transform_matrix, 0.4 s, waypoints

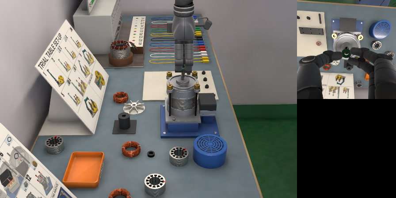R 668 -189 215, 0 0 -100, -34 94 0, 16, tips 0 -22 159, 15 19 161, -15 15 160. Base. Camera 383 782 727, 33 -78 -53, -93 -37 -3
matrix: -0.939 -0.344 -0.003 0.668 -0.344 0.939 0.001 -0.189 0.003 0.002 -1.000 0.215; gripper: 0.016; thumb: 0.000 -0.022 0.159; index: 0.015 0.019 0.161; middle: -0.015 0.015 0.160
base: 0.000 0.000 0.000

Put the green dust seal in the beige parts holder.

matrix: -0.939 -0.344 -0.005 0.709 -0.344 0.939 0.000 -0.232 0.005 0.002 -1.000 0.239; gripper: 0.002; thumb: 0.000 -0.020 0.158; index: 0.015 0.016 0.159
